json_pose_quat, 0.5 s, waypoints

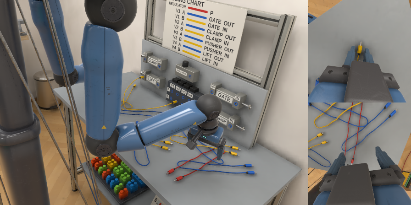R 402 -319 130, 32 12 -94, 35 -94 0, 94. L 368 470 22, -26 23 -94, 66 75 0, 29. Base. Camera -240 -741 702, 59 65 -48, 77 -64 8
{"right": {"position": [0.402, -0.319, 0.130], "rotation": [0.031, -0.969, -0.173, -0.171], "gripper": 0.094}, "left": {"position": [0.368, 0.470, 0.022], "rotation": [0.163, -0.346, -0.922, -0.063], "gripper": 0.029}, "base": [0.000, 0.000, 0.000]}

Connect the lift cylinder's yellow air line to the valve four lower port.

{"left": {"position": [0.369, 0.469, 0.015], "rotation": [0.162, -0.346, -0.922, -0.064], "gripper": 0.000}}
